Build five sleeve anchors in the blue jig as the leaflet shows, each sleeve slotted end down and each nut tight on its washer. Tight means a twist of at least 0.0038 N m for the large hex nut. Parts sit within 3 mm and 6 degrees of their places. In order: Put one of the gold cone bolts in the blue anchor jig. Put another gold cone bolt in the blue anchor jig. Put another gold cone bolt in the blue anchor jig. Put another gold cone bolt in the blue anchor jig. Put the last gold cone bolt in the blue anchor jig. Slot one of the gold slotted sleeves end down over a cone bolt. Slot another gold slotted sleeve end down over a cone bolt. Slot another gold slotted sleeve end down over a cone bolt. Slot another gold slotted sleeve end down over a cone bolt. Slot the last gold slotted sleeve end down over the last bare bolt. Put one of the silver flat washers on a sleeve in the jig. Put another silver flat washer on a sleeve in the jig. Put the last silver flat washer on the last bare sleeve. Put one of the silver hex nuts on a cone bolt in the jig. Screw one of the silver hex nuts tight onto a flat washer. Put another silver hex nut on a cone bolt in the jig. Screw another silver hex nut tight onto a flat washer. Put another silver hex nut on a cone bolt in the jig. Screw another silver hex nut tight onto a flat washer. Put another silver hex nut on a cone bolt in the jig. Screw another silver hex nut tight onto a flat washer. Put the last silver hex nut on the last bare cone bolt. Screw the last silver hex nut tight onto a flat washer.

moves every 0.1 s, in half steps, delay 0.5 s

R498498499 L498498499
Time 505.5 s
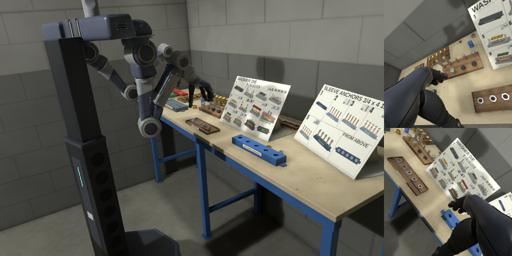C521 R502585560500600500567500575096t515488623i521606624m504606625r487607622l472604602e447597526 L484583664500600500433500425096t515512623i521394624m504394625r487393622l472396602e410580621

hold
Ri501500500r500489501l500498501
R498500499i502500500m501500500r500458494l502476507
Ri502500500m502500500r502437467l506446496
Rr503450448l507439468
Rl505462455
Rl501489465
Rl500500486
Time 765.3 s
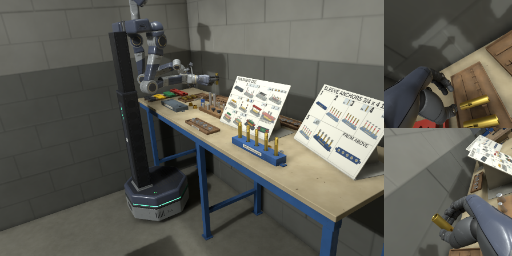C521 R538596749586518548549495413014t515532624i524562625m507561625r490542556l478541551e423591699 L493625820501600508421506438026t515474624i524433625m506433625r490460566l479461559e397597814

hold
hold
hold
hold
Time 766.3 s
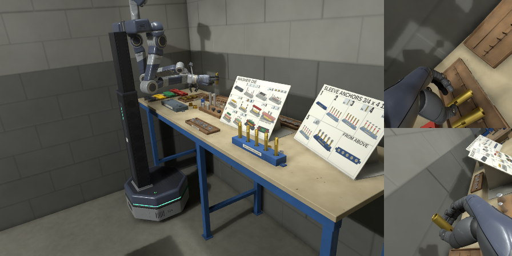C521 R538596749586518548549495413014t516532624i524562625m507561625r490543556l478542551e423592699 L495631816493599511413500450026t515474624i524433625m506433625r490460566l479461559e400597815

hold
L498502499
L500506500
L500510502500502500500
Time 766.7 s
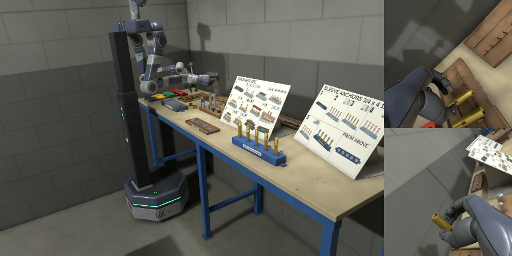C521 R538596750586518548549495413014t516532624i524562625m507561625r490543556l478542551e423592699 L495631816493599511413500450026t515474624i524433625m506433625r490460566l479461559e400597815

L500514502
L500518502
L500520502
L500520502500500498500
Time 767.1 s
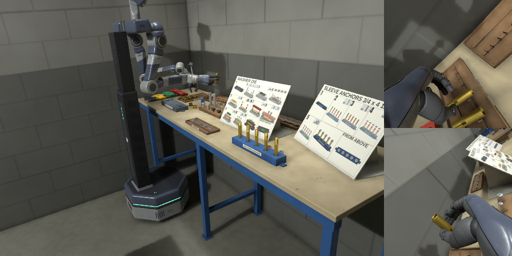C521 R538596750586518548549495413014t515532624i524562625m507561625r490543556l478542551e423592699 L495632816493599511413500450026t515474624i524433625m506433625r490460566l479461559e400597815

L499520502
L499518502
L498514500
L498510500
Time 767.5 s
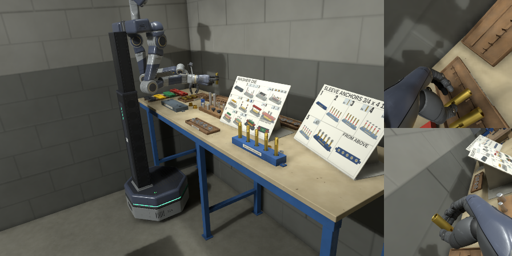C521 R538596750586518548549495413014t515532624i524562625m507561625r490543556l478542551e423592699 L496636816493599511413499451026t515474624i524433625m506433625r490460566l479461559e399597814

L498510499
hold
L498504499
L498502500
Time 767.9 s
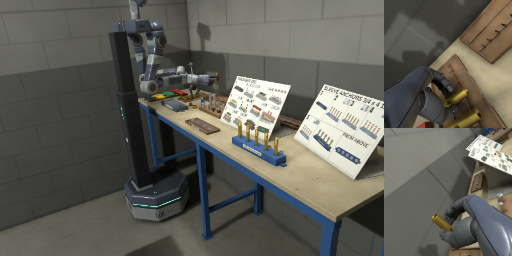C521 R538596750586518548549495413014t515532624i524562625m507561625r490543556l478542551e423592699 L496640817494599511413500451026t515474624i524433625m506433625r490460566l479461559e399597814

hold
hold
Lt500497500i500503500m500503500
Lt500496500i500504500m500504500
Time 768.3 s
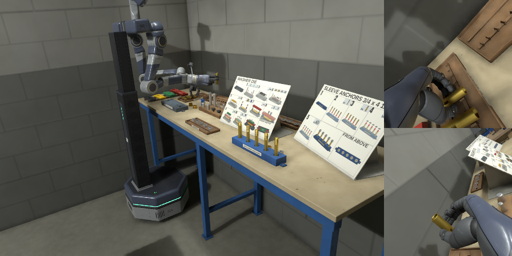C521 R538596750586518548549495413014t515532624i524562625m507561625r490543556l478542551e423592699 L496641817494599511413500451026t515474624i524433625m506433625r490460566l479461559e398597814

Li500504500m500504500
Lt500497500i500504500m500504500
Lt500497500i500504500m500504500
Lt500497500i500504500m500504500
Lt500501500i500501500m500499500
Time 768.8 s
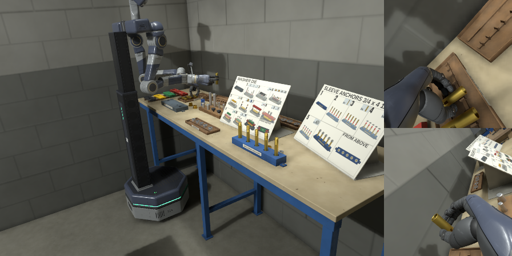C521 R538596750586518548549495413014t515532624i524562625m507561625r490543556l478542551e423592699 L496642817494599511413500451023t515473624i524435625m506434625r490460566l479461559e398597814

Lt500496499i500502499m500501499r500500499
Lt501491497i499503498m500503498r500500497l501499498
Lt501489497i499504498m500504498
Li499504499r500500497l501500497
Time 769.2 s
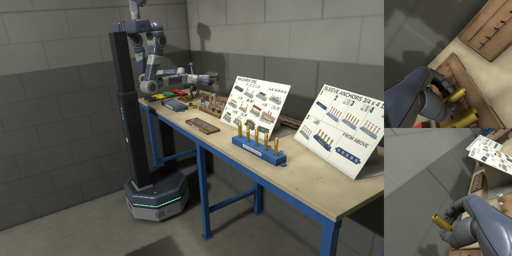C521 R538596750586518548549495413014t515532624i524562625m507561625r490543556l478542551e423592699 L496642817494599511413500451016t515470624i524439626m506439625r490460566l479461559e398597814

Rt501509498i499494498 Lt501492498m499504499r500500497l500500498
L498496500i499505499r500500497l500500498
Lr500500497l500500498
L498492500
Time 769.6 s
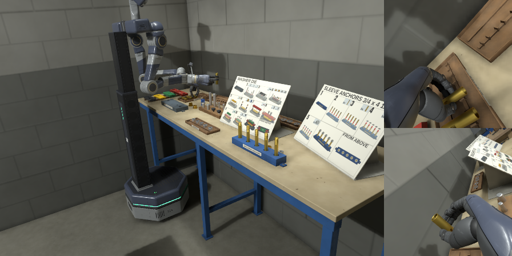C521 R538596750586518548549495413014t515532624i524562625m507561625r490543556l478542551e423592699 L496642817494599511413500451015t515469624i524439625m507439625r490460564l479461558e398597814

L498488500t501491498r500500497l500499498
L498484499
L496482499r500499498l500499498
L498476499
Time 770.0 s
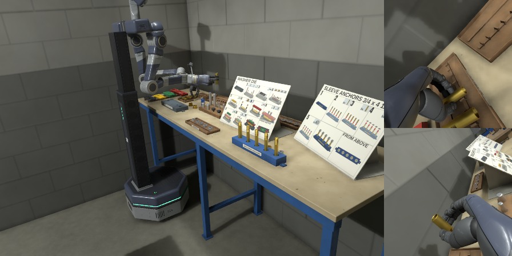C521 R538596750586518548549495413014t515532625i523561625m506561625r490543556l478542551e423592699 L496641817494599511413500451014t515469624i523439625m506440625r490460561l479460555e398597814

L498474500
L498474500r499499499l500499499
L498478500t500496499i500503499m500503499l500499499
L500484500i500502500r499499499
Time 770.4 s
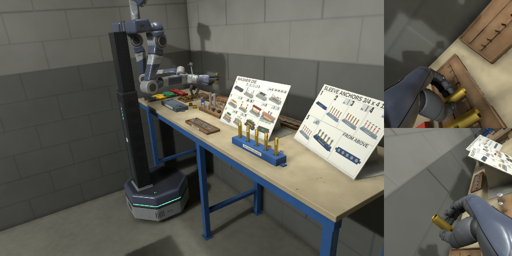C521 R538596750586518548549495413014t515532625i523561625m506561625r490543556l478542551e423592699 L496639817494599511413500451014t515468624i523439625m506440625r491460558l479459553e399597814

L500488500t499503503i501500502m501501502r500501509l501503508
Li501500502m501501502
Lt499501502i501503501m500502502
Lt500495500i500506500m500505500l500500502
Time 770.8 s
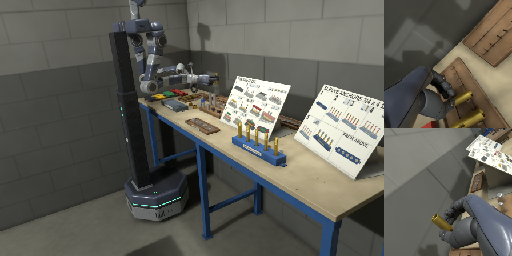C521 R538596750586518548549495413014t515532625i523561625m506561625r490543556l478542551e423592699 L496634817494599511413500451002t516460622i523444624m506443624r490459557l478459552e399597814

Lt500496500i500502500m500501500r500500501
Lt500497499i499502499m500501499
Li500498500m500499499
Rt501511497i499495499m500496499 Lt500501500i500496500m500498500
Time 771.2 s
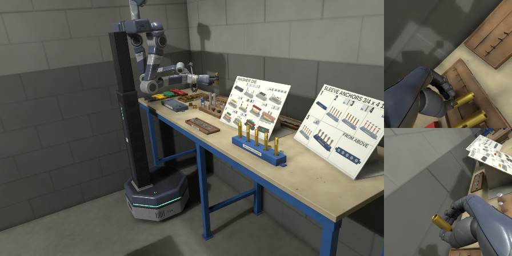C521 R538596750586518548549495413014t515532625i523561625m506561625r490543556l478542551e423592699 L496632817494599511413500451003t515463625i524444626m507445625r490460565l479461559e400597815

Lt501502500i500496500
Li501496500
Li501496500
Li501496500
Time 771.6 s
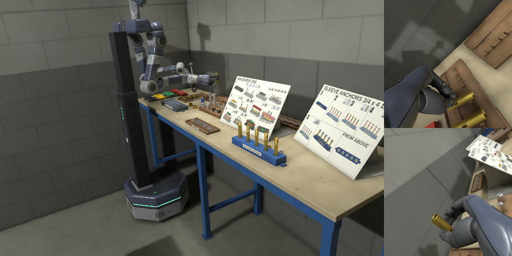C521 R538596750586518548549495413014t515532625i523561625m506561625r490543556l478542551e423592699 L496632817494599511413500451000t515460624i523450625m506447625r490460566l479461560e400597815

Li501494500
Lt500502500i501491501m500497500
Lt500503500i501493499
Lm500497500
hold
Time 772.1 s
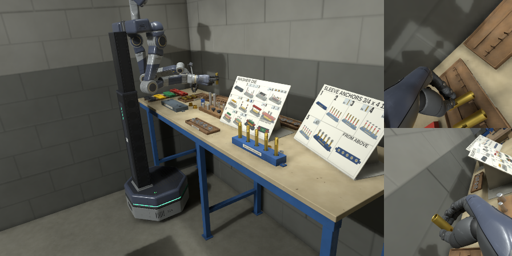C521 R538596750586518548549495413014t515532625i523562625m507561626r490543556l478542551e423592699 L496632817494599511413500451000t515462624i523450625m506445625r490460566l479461560e400597815

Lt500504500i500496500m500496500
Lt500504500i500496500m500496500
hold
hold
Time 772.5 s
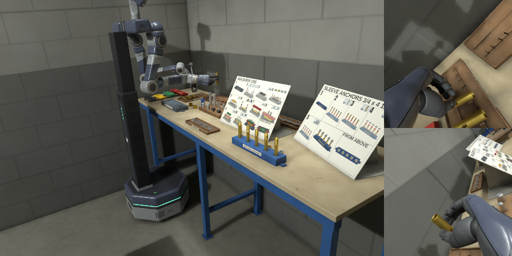C521 R538596750586518548549495413014t515532625i523562625m507561626r490543556l478542551e423592699 L496632817494599511413500451005t515463624i524443626m506443625r490460566l479461560e400597815

Lt500504500i500496500m500496500
L498500499500502500500
L498504499t500504500i500496500m500496500
L498510499500504500500t500503500
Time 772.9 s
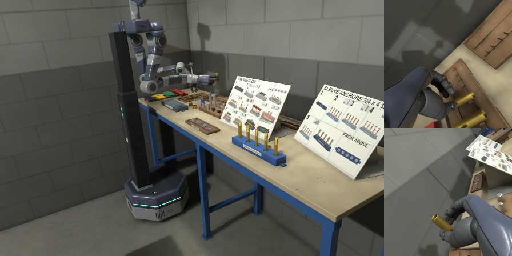C521 R538596750586518548549495413014t515532625i523562625m507561626r490543556l478542551e423592699 L496632817494599511413500451014t515468624i524439625m506439625r490460566l479461560e400597815

L498514499500508500500
L498518499500508500500m500499500
L497520497502508500500
L497520497502506500500
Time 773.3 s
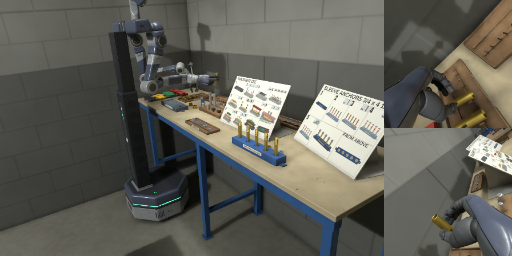C521 R538596750586518548549495413014t515532625i523562625m507561626r490543556l478542551e423592699 L496632817494599511412500452022t515472624i524434625m506434625r490460566l479461560e400597815

L498520499500504500500
L500518500
L500516500
L498512500
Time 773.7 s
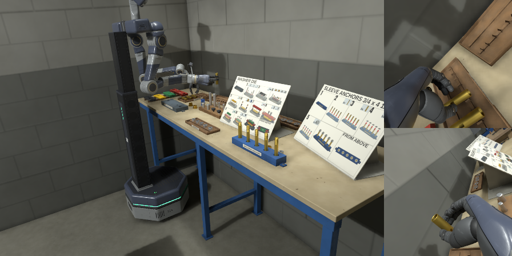C521 R538596750586518548549495413014t515532625i523562625m507561626r490543556l478542551e423592699 L496636816494599511410500456025t515474624i524433625m506433625r490460566l479461560e399597814

L498510499
L498506499
L498504499
hold
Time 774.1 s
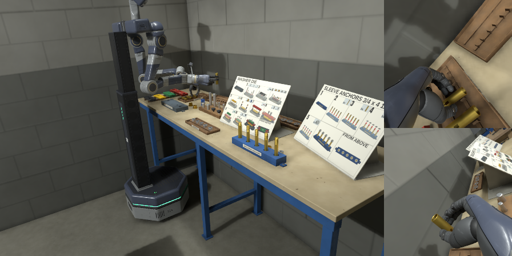C521 R538596750586518548549495413014t515532625i523562625m507561626r490543556l478542551e423592699 L496640816495599512409500459026t515474624i524433625m506433625r490460566l479461560e397597814

hold
Lt500496500i500503500m500504500
Lt500495500i500504500m500505500
Lt500495500m500505500
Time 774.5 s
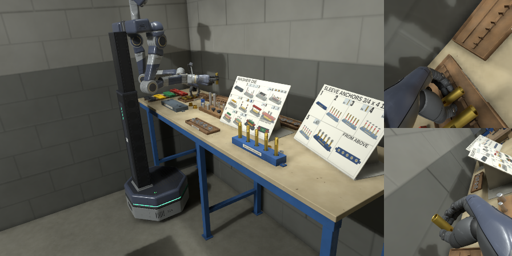C521 R538596750586518548549495413014t515532625i523562625m507561626r490543556l478542551e423592699 L496642816495599512409500459026t515474624i524433625m506433625r490460566l479461560e397597814

Lt500496500i500499500m500505500
Lt500501500m500505500
Lt501497499i500502500m500501499
Lt501492498i499505499m500502498r500500498l500499498
Lt500493498i500504499m500500499r500500497l501500497
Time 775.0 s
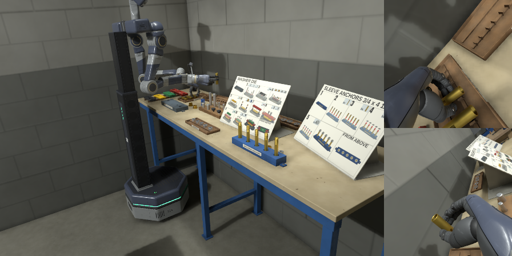C521 R538596750586518548549495413014t515532625i523562625m507561626r490543556l478542551e423592699 L496642816495599512409500459019t515470624i524435625m506436625r490460566l479461560e397597814

Lm500502499l501500497
Lm499503499r500500497l500500497
Lt501495499r500500497
Ll500500498
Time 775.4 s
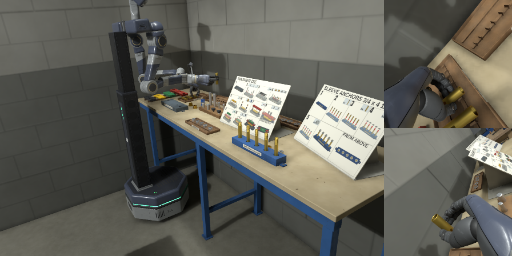C521 R538596750586518548549495413014t515532625i523562625m507561626r490543556l478542551e423592699 L496642816495599512409500459018t515470625i524435625m507439626r490460566l479461560e397597814

Lr500500497l500499498
hold
L498498500
Lr500499499l500499499
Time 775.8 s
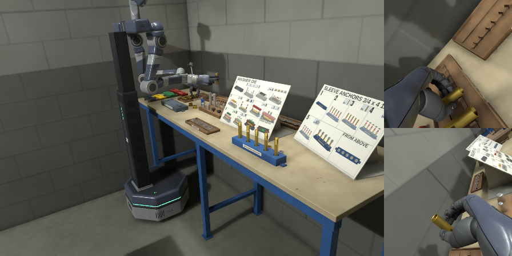C521 R538596750586518548549495413014t515532625i523562625m507561626r490543556l478542551e423592699 L496642816495599512409500459016t515468624i524436625m507438625r490460563l479461556e397597814

L498496500
hold
L498494500m500504499r500499499
L498492499
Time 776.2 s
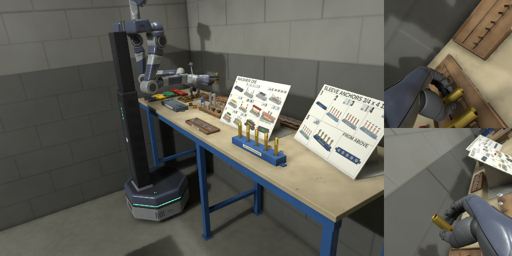C521 R538596750586518548549495413014t515532625i523562625m507561626r490543556l478542551e423592699 L496642816495599512409500459016t515468624i524436625m506438625r490460559l479460553e397597814

L498494499
L500494498t499494499
L500490500
L498486500
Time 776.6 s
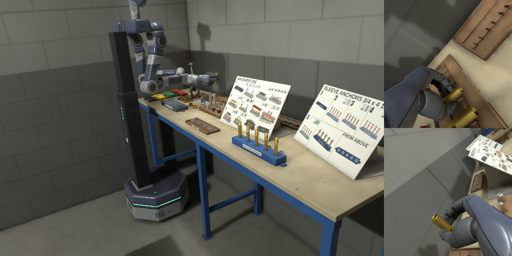C521 R538596750586518548549495413014t515532625i523562625m507561626r490543556l478542551e423592699 L496642816495599512409500459016t515468624i524436625m506438625r490459558l478459553e397597814

L498482500
L498480500
Rt502510497m499495498 L498482500
L498484499
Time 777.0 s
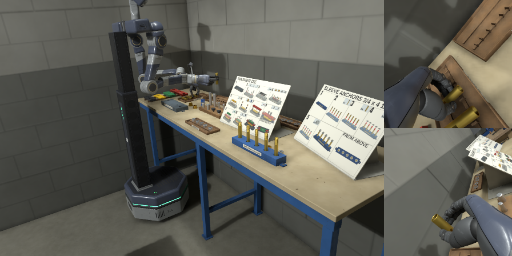C521 R538596750586518548549495413014t515532625i523562625m507561626r490543556l478542551e423592699 L496641816495599512409500459015t515468624i524437625m506438625r490458558l478459552e397597814

L498488499
L498492500
hold
hold
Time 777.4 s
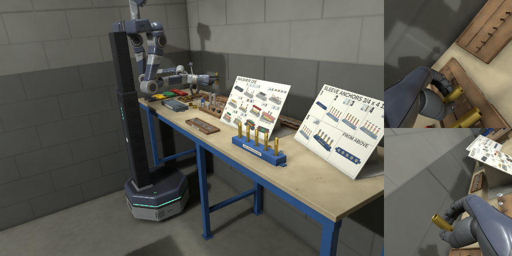C521 R538596750586518548549495413014t515532625i523562625m507561626r490543556l478542551e423592699 L496637816495599512409500459015t515468624i524437625m506438625r490458558l478459552e398597814

hold
L494494501499498496500
L493488506498496492500
L493480512497490488500
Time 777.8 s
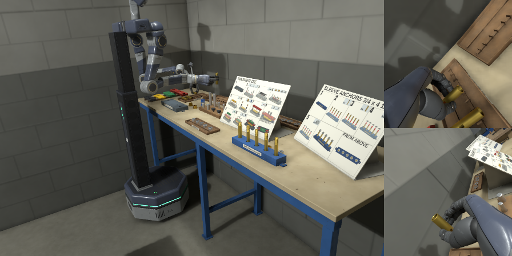C521 R538596750586518548549495413014t516532624i523562625m506561626r490543556l478542551e423592699 L496635816495599512409500459015t515468624i524437625m506438625r490458558l478459552e398597814

L489472515496486482500
L484466518493484477500
Rt500509498m500495498 L482462521492480475500
L483460523492478473500
L485460522494478473500
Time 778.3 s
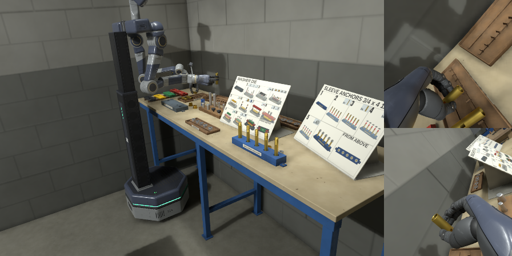C521 R538596750586518548549495413014t516532624i523562625m506561626r490543556l478542551e423592699 L496634816497599511410502457015t515468624i524437625m506438625r490458558l478459552e397597814

L485462524494478473500
L483462524492480473500
L482466527492480473500
L482472529494478473500
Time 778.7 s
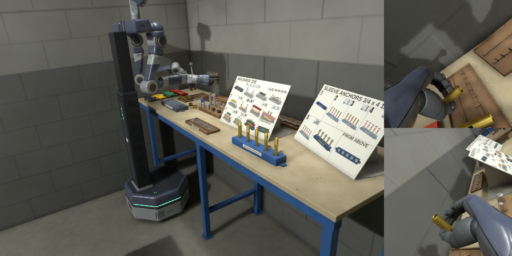C521 R538596750586518548549495413014t515532625i523562625m506561626r490543556l478542551e423592699 L493625821515599506419515444015t515468624i524437625m506438625r490458558l478459552e386597812

L481478531494478473500
L477482534493478471500
L476486536491478471500
L476486538492478473500
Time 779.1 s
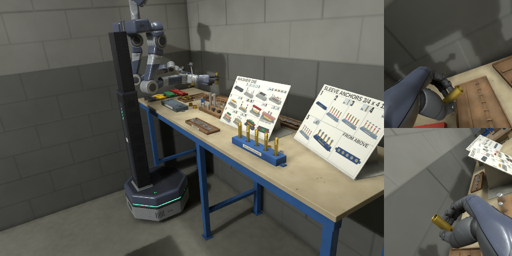C521 R538596750586518548549495413014t515532625i523561625m506561626r490543556l478542551e423592699 L491618826532595504431526432015t515468624i524437625m506438625r490458558l478459552e380596810

L476486538494478473500
L478486536494478473500
L478486536492478473500
L477486534491480471500
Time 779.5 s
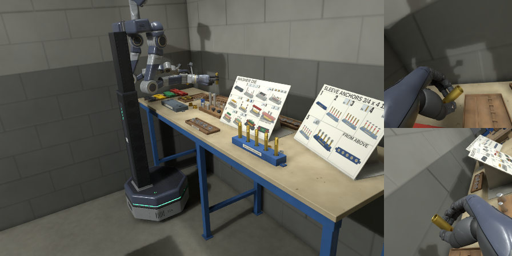C521 R538596750586518548549495413014t515532625i523561625m506561626r490543556l478542551e423592699 L488612833551586505451534420015t515468624i524437625m506438625r490458558l478459552e371594806

L477486534493480471500
L479488534494478473500
L479488534492478473500
L480488536491478471500
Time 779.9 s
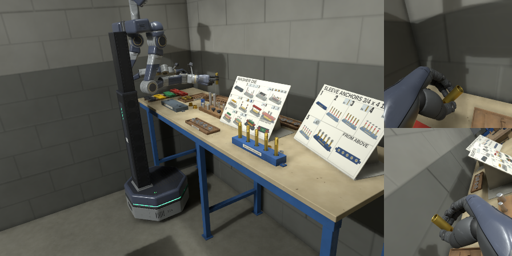C521 R538596750586518548549495413014t515532625i523561625m506561626r490543556l478542551e423592699 L484609842566574510472537411015t515468624i524437625m506438625r490458558l478459552e365592802

L480486536491478471500
L478486536492478473500
L478488536492478473500
L480488536493478471500
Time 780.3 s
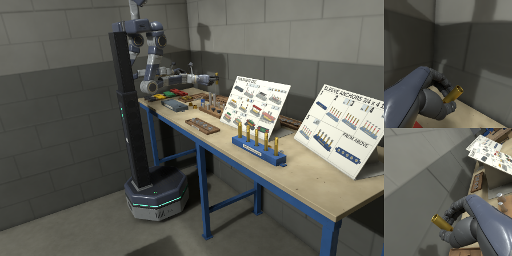C521 R538596750586518548549495413014t515532625i523561625m506561626r490543556l478542551e423592699 L480606850578560518494535406015t515468624i524437625m506438625r490458558l478459552e362590798

L482486535493478471500
L483488533492478473500
L484488528493482477500
L485490524493484481500
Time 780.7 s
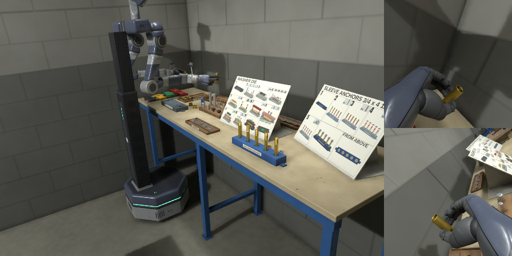C521 R538596750586518548549495413014t515532625i523561625m506561626r490543556l478542551e423592699 L475602859586542529519526405015t515468624i524437625m506438625r490458558l478459552e363590796

L490494517497488486500
L494496510498494492500
L495496505499498496500
Rt502510497 L496496501500498498500
